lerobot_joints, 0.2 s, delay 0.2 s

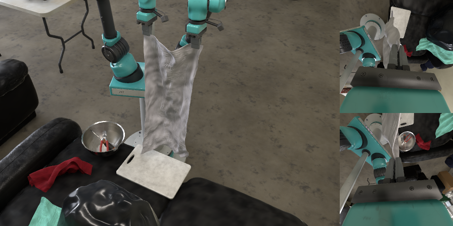R joints -60 15 93 -14 90 -7, 354 54 1329, 7 -3 -100, 93 -36 7, 2. L joints -6 0 87 158 -89 74, 440 284 1332, 10 3 -99, 93 -36 9, 2. Camera 1647 305 2057, -72 -8 -69, -12 99 1
{"right_j1.pos": -60.5, "right_j2.pos": 14.9, "right_j3.pos": 92.7, "right_j4.pos": -13.9, "right_j5.pos": 89.8, "right_j6.pos": -7.1, "right_grip.pos": 2, "left_j1.pos": -6.4, "left_j2.pos": 0.0, "left_j3.pos": 86.7, "left_j4.pos": 157.8, "left_j5.pos": -89.5, "left_j6.pos": 73.9, "left_grip.pos": 2}

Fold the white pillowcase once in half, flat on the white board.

{"right_j1.pos": -60.6, "right_j2.pos": 14.6, "right_j3.pos": 93.2, "right_j4.pos": -14.4, "right_j5.pos": 90.1, "right_j6.pos": -7.0, "right_grip.pos": 0, "left_j1.pos": -6.0, "left_j2.pos": 0.0, "left_j3.pos": 86.5, "left_j4.pos": 157.8, "left_j5.pos": -89.6, "left_j6.pos": 73.5, "left_grip.pos": 0}
